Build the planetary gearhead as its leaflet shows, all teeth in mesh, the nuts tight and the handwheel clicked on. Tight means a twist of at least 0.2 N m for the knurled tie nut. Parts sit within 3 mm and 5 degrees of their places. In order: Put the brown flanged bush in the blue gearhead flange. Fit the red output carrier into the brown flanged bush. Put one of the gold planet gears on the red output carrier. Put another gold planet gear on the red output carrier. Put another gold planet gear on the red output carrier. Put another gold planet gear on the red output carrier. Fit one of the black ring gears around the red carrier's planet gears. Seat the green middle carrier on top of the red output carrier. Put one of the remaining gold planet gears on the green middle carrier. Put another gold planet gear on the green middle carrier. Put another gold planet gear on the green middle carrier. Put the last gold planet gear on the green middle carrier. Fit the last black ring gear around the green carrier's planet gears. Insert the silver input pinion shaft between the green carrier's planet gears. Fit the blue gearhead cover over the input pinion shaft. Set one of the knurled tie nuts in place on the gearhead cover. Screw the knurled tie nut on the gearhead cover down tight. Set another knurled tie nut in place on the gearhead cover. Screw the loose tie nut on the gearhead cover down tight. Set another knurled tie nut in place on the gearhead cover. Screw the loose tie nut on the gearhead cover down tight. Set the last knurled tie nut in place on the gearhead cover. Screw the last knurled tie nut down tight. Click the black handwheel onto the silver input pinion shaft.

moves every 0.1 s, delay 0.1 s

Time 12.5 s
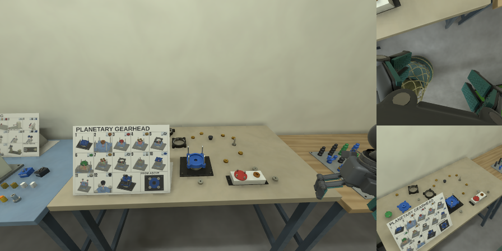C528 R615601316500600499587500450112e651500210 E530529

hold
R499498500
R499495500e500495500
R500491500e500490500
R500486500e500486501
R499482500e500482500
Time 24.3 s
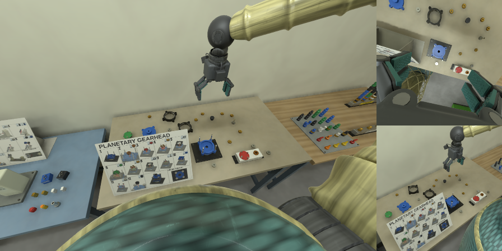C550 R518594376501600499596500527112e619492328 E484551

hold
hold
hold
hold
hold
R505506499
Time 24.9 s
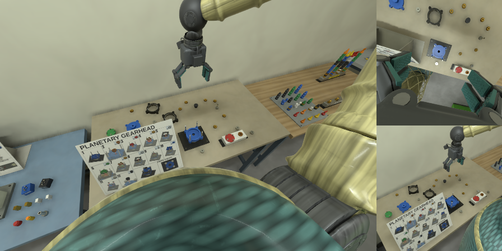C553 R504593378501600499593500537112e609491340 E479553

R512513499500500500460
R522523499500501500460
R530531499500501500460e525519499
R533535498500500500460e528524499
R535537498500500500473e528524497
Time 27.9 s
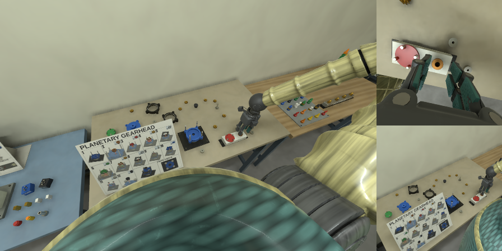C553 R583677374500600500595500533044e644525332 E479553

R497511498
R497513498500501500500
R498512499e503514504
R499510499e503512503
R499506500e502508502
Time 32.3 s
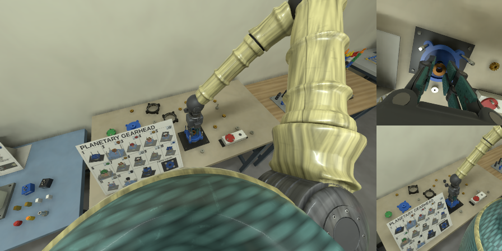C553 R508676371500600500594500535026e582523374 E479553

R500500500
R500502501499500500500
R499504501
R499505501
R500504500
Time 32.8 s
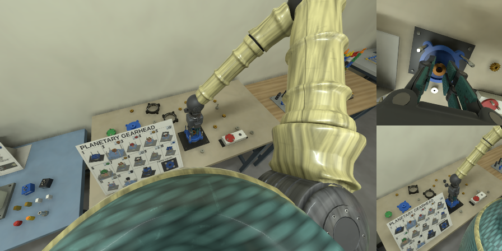C553 R508677371500600499594500535026e581524375 E479553

R500504500
R500504499
R500504500
R500504500
R500504500
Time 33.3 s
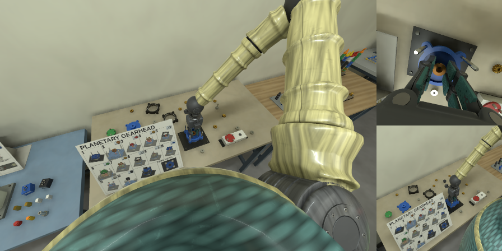C553 R508680372500600499594500535026e580526375 E479553

R500503500
hold
hold
R500500500500499500510
R500500500500499500505
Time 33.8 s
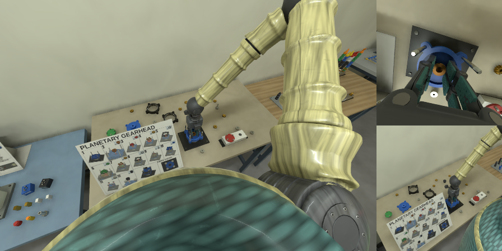C553 R508681372500600499594500535026e580527376 E479553

hold
R500494500e503498498
R499485500e507491494
R499474499e510483490
R500466498e513477486
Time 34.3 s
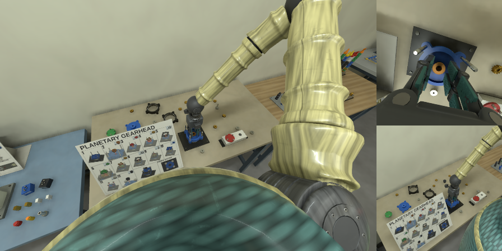C553 R508678372500600499593500536031e581525375 E479553

R503466499e517478484
R510473499500500499540e520483484
R523483498500497499540e529490484
R538490497500494500540e541495480
R548496495500492500531e549500477
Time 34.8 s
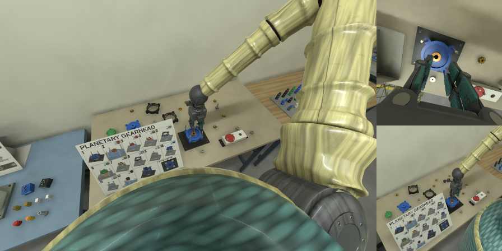C553 R513663371500600500593500538045e593515366 E479553

R551502495500491500500e549504475
R551508495500491499500e547507476
R551513495500491499500e543510477
R550518496500491499500e537511479
R548522495500491499500e531514482
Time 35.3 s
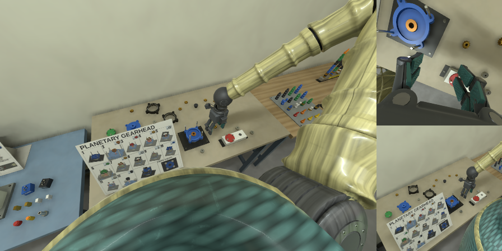C553 R540665369499600499585501553076e620518352 E479553

R544524495500492499500e526514485
R538522496500493499500e519511488
R528518498500494499500e513508492
R518513499500496499500e507506497
R509507499
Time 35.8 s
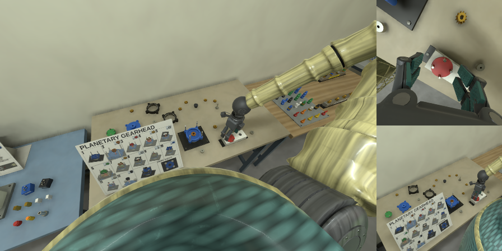C553 R562677366499600499576501564076e634525344 E479553

R503502499
hold
hold
R499500500
hold
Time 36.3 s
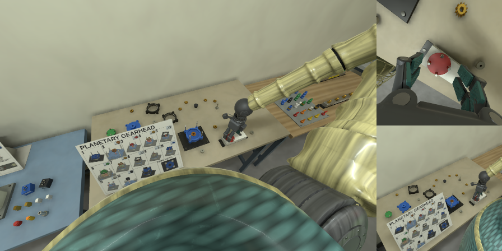C553 R565679366500600499576501565076e635526344 E479553

R499501500
R499505499
R498510499501499500500
R498512500
R499512500
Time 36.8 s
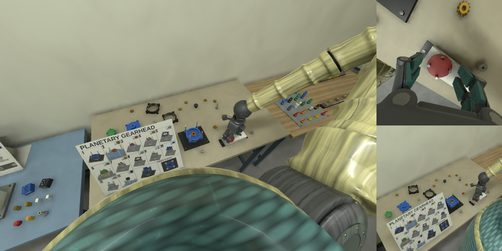C553 R564682366500600500575500566076e634528346 E479553

R500509500
R500505500
hold
R499500499
R499500499500500499460
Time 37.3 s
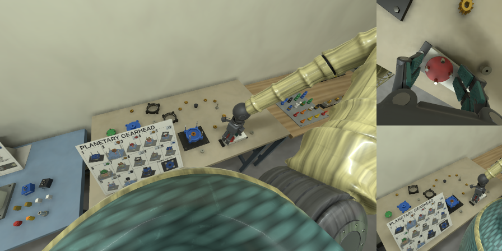C553 R564685366500600500575500566076e633531348 E479553

R500500500500500499460
R500499500500500500460e503502498
R500500500500500500460
R500500499500500500490
R499500500500500500490
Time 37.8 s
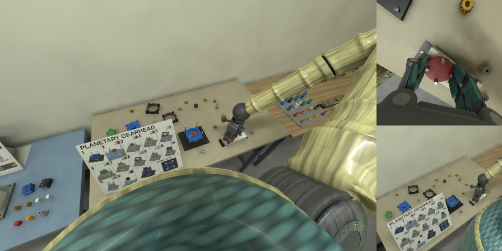C553 R564686366500600499575500566056e634532348 E479553

R499500500500500500490
hold
hold
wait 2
R499491500
R499481500
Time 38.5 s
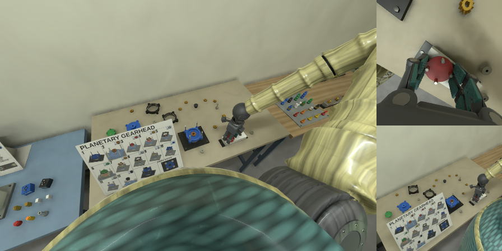C553 R564686366500600499575500566056e634532348 E479553

R496473500
R491469500500502499500e497478490
R477467501500505499500
R466468503500507500500
R458470504500508500500e477484511
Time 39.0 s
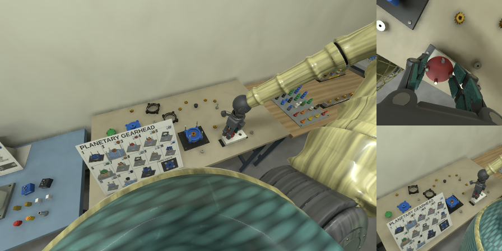C553 R559671367501600500577500563056e632521344 E479553

R455473504500509500500
R452477504500509501500
R450480504500509501500e463488520
R448486505500509501500e459491522
R448492505500508501500e454493523
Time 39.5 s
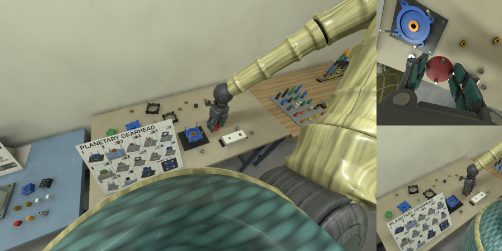C553 R535658369501600500587499550056e614512353 E479553

R449498505500508501500e453496523
R454503505500508501500e456502522
R466511503500505501500
R479518502500502501500
R491526501
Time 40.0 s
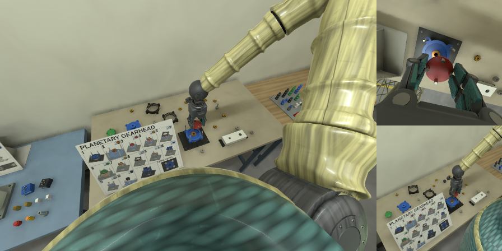C553 R510658371502600500593499537056e589510365 E479553

R498531501e487520515
R501527501
R501517500
R500507499
hold
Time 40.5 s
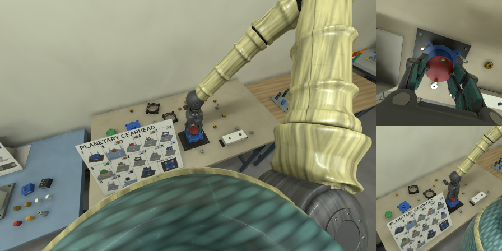C553 R508672371501600499593500537056e581519372 E479553

R500499500
hold
R500500500
hold
R500500499
